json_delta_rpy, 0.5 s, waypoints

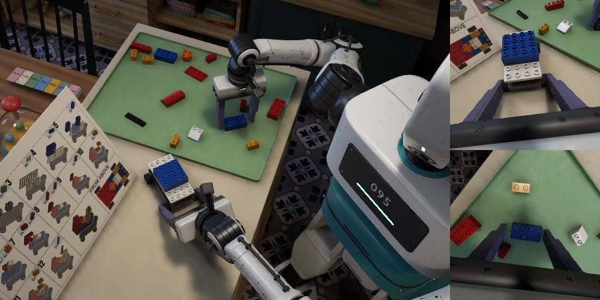R 119 -481 25, 0 0 -100, 97 -24 0, 80. L 372 -330 20, -1 -77 -64, -100 1 0, 89. Base. Camera 658 230 1110, -34 -48 -81, -85 52 5

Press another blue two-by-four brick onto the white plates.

{"right": {"position": {"x": 0.0, "y": -0.1, "z": 1.0}, "rotation": {"roll": 0.0, "pitch": 0.0, "yaw": -0.5}, "grip": 0.41}, "left": {"position": {"x": 0.0, "y": 0.0, "z": 0.2}, "grip": 0.62}, "base": {"forward": -0.2, "left": 0.0, "turn_left": 0.0}}
